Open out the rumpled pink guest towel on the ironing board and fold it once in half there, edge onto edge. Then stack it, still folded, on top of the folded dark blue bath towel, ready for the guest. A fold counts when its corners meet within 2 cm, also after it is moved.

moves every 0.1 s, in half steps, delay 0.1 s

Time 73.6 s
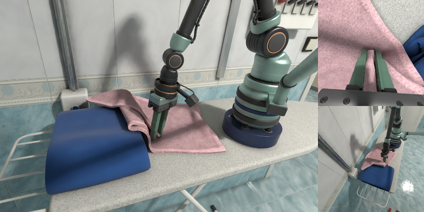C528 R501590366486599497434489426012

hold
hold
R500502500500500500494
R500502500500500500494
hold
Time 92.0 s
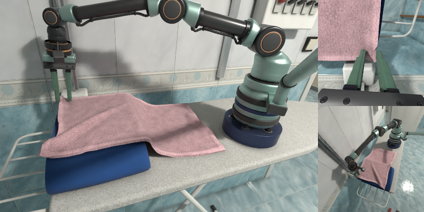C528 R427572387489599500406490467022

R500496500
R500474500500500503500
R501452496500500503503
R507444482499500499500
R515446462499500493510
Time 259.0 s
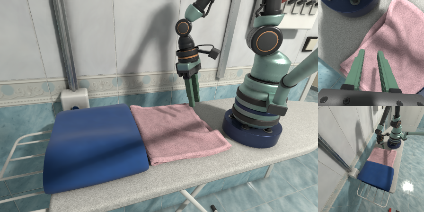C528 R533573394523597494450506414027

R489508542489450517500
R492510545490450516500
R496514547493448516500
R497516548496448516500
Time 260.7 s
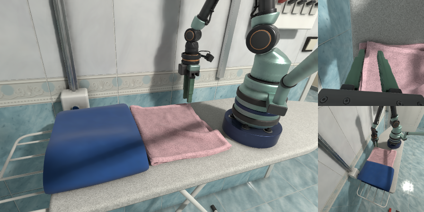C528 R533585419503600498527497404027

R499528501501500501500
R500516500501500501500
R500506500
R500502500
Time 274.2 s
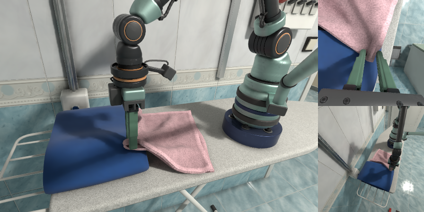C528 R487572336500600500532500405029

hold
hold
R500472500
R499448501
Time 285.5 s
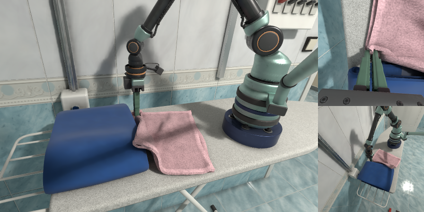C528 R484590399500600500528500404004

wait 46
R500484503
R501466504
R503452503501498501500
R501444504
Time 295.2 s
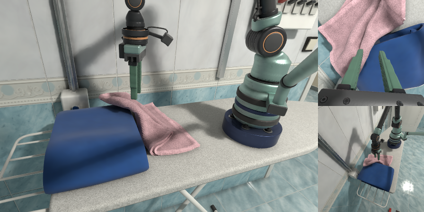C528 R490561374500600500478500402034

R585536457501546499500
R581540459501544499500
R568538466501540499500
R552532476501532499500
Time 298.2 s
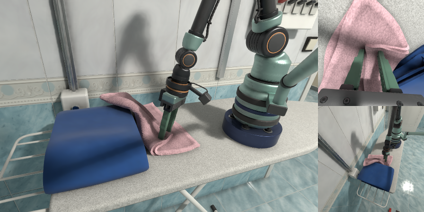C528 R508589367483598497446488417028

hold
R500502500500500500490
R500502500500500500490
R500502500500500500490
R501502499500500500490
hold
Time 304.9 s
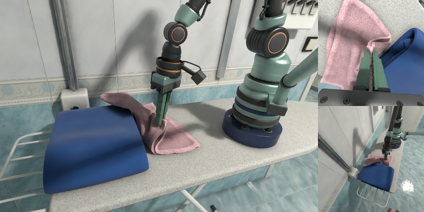C528 R502572362492600498437493423004

R472464460500522492500
R467476459501522490500
R462484456501524490500
R457488455504524490500
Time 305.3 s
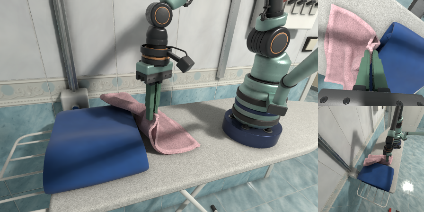C528 R496565353499600500425499434004

R456492456504524490500
R453498459504522490500
R450506462506522492500
R450514465504522493500
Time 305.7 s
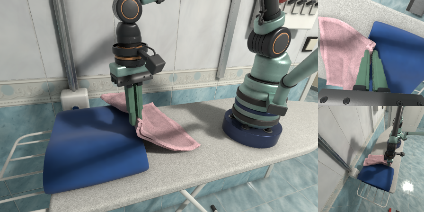C528 R486564343507600503415508448004

R453518468506522494500
R458520472506520494500
R466518477506516494500
R472518483506512494500
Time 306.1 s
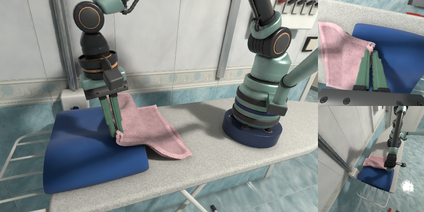C528 R477568337514599506409515462004

R479516487504510496500
R487512493503506497500
R494506497
R497502500500502500500
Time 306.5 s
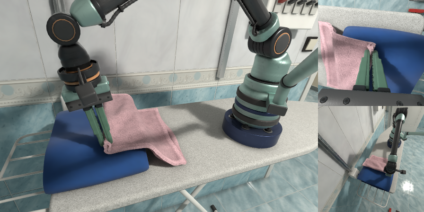C528 R473571334517598507407519468004

hold
hold
R500500500500500500518
hold
hold
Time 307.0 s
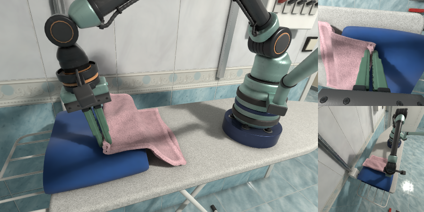C528 R473571334517598507407519468022

hold
hold
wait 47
R497474497
R494450497
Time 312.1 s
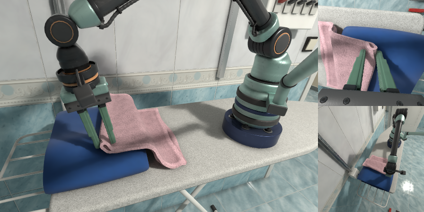C528 R473569334517598507407519468022

R492452509
R489466528499502499506
R483478562
R482488592496502499510
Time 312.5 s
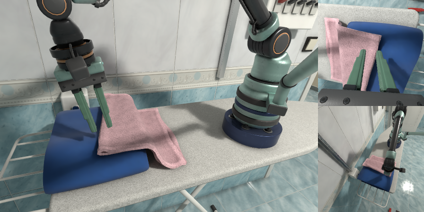C528 R470561341518598506407519469028

R480498599496502499500
R480508591496504499500
R486516571
R492520551497502500500
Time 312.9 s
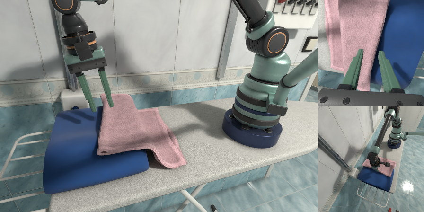C528 R466562361518598503406519470032

R494514525
R497504506500502500503
hold
hold
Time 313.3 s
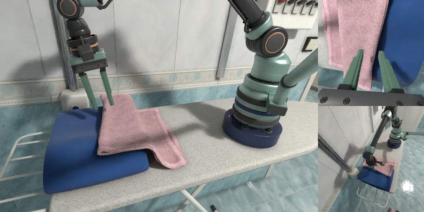C528 R465564365518598503406518471035

hold
hold
R500500500
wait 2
R500510503499502501497
R501520507500502503496
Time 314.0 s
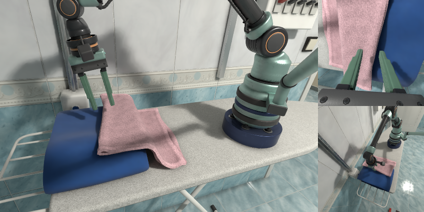C528 R465565365518598503406518472033

R503528508500504503500
R503532508501506504500
R503530508501506504500
R501522507500504503500
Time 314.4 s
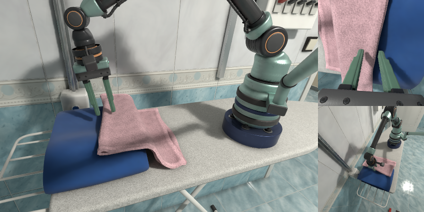C528 R466571366516599502404516475031

R500512503
hold
R500500500500500500497
hold
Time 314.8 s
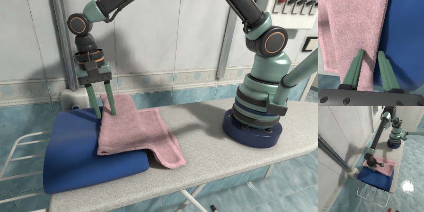C528 R466573367515599502404515476031

hold
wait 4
R500502500
R500504500
R500504500
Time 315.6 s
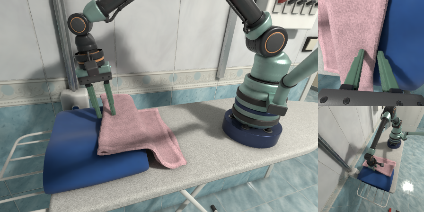C528 R466573367515599502404515476028

R500504500
hold
R500504500500500500490
R500504500499500501490
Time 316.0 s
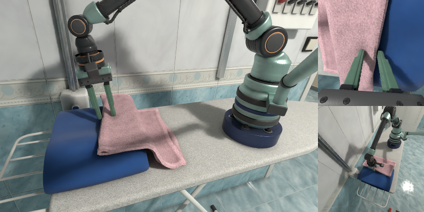C528 R466574367515599502404515476028

R500502500499500501490
R500502500500500500493
R500504500500500500500
hold
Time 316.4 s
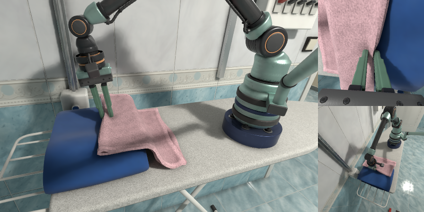C528 R466574367515599502404515476012

R500502500500500500494
R500502500500500500494
hold
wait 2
R500502500500500503490
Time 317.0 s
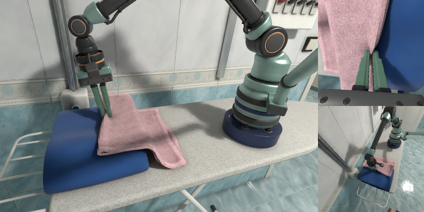C528 R466574367515599502404515476006

hold
R500504500500500500500
hold
hold
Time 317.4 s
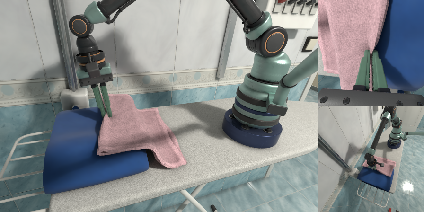C528 R466574367515599502404515476004

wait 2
R492492497499498501500
R484484493500496503500
R475486489499496504500
R469494486499496504500
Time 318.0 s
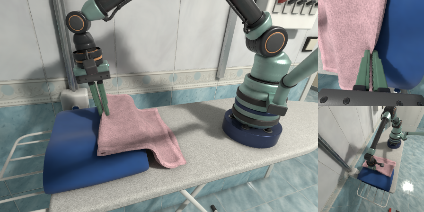C528 R463571366513599502404513474004

R465496485499496504500
R460498483500498506500
R458500483499498507500
R456500482499496507500
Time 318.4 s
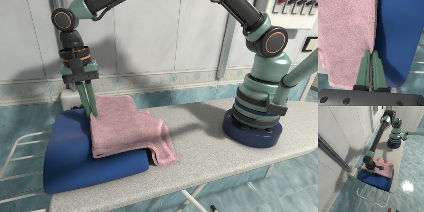C528 R455571362510600501404510472004

R459500482499496507500
R462500485499498507500
R463500486499498507500
R463500486499498507500
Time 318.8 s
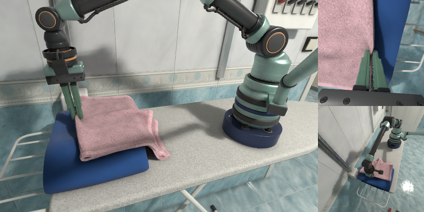C528 R446571358505600501405505470004

R465502485499498507500
R465502485499498507500
R470502487
R477502492499500504500
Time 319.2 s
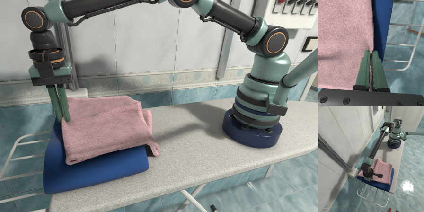C528 R439571355501600500405501469004

R487500496
hold
hold
hold
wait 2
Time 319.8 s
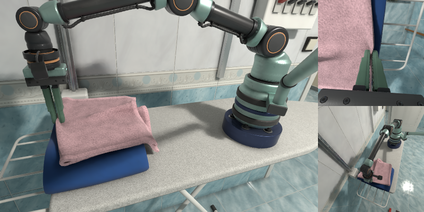C528 R438571355500600500405500469004

R497500500
hold
hold
hold
R493500499500500503500
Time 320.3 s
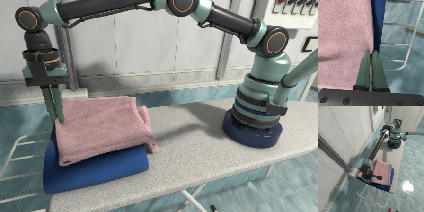C528 R438571355500600500405500469004

R487502496500500506500
R482504493499498507500
R480504492499498507500
R482504493
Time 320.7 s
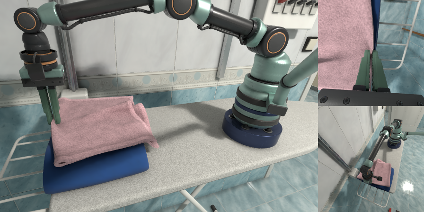C528 R434572353496600499405496469004

R486502494500500503519
R492500497
R496500499
hold
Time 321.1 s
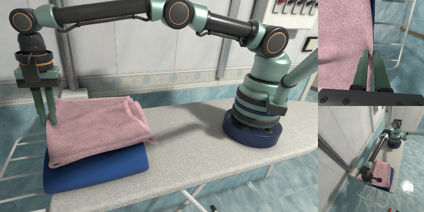C528 R433572353495600499405495469023

hold
hold
hold
R500474500500500503500
R503448500
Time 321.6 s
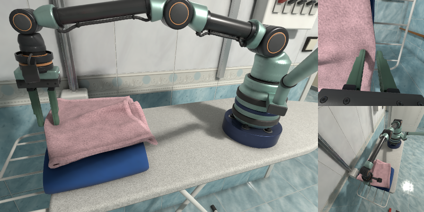C528 R432570353494600499405494469023

R517438497500496500500
R538444493501490496494
R558458487503484494500
R574470486501482493500
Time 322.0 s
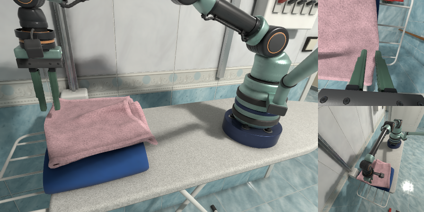C528 R440559351496600499408496462017

R581478484501480493500
R593486480501482496500
R603494476501486496500
R607498474
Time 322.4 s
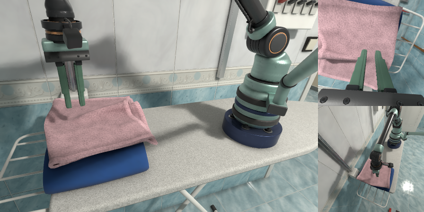C528 R459555347499600500413499450017

R606502473
R593502477
R575502481501504499500
R547502487
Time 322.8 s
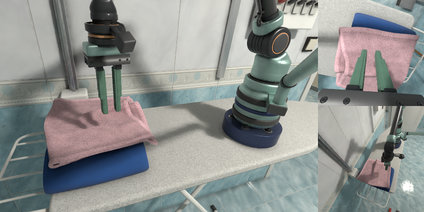C528 R479555342499600500413499451017

hold
hold
hold
R507524518500490500491
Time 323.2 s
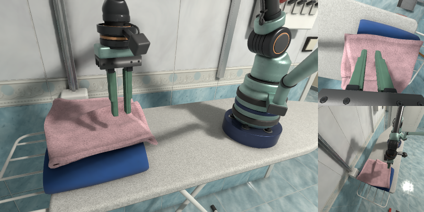C528 R481555341499600500413499451017

R514548537500480500483
R514556540500478500500
R513556535500480500500
R510550524500488500500
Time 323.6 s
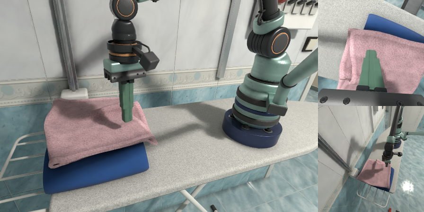C528 R484566349499600500421499439000

R504540513
R500526506
R500518503
hold
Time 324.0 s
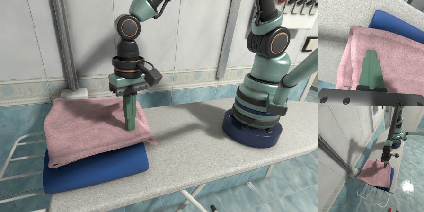C528 R485573351499600500422499437000

hold
hold
R500502500
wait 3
R500502497
R500502492
R499502487500498500500
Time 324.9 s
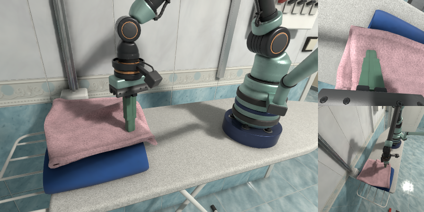C528 R485573350499600500422499437000

R497502483
R497502480
R499502482
R499502482
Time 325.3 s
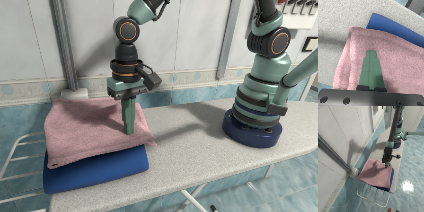C528 R484573347500600500423500437000

R497502480
R496502482
R499502484
R499502490
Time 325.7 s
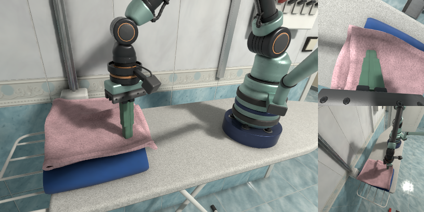C528 R484573343500600500423500437000

hold
hold
R500476497
R499450499
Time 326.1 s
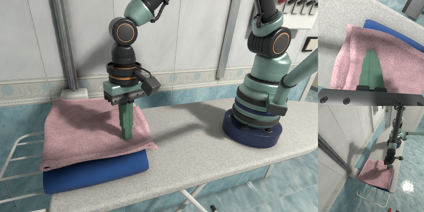C528 R484573342500600500423500437000

R500448503500498500500
R501458507500494500510
R500466514500484500506
R500472523500474500500
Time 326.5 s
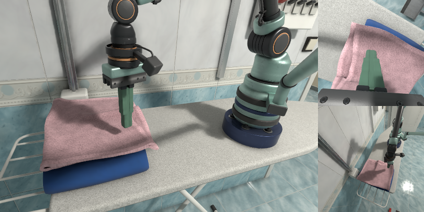C528 R484562343499600500425499434010

R500478531500462500500
R500480540501450499512
R499482550500436500500
R500486557500428500519
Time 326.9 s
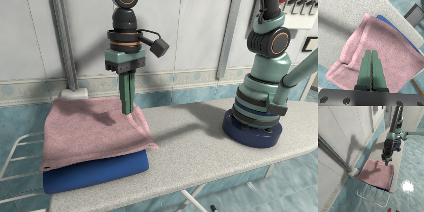C528 R484557351499600500450500413002

R500490565500418500500
R499492569501410499506
R499494564500418500500
R500498551500434500500
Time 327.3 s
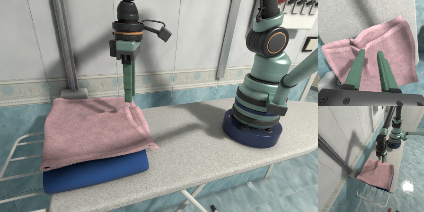C528 R483555365500600500509500400027

R499500530500460500500
R499500510
hold
hold
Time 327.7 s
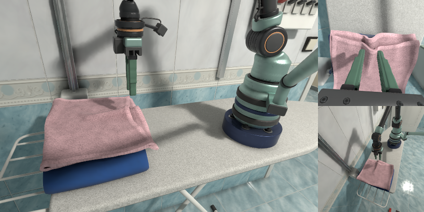C528 R483555371499600500533500405027

R486516520500500500487
R470532541500500500479
R463542551
R463544548500500500475
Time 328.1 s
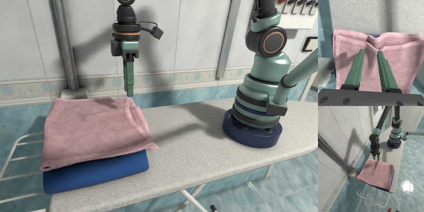C528 R479559376500600500532500405009

R473544535
R484538518
R493534510
R494530506
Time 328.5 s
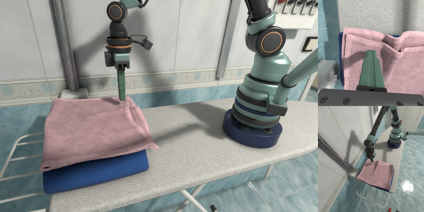C528 R474569383500600500533500405000

R497524503
R499516501
R500508500
hold
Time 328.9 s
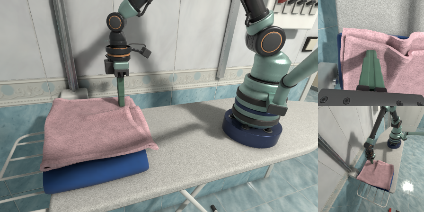C528 R473573384500600500533500405000

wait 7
R500502503
R496502507
R494502511
R494502514
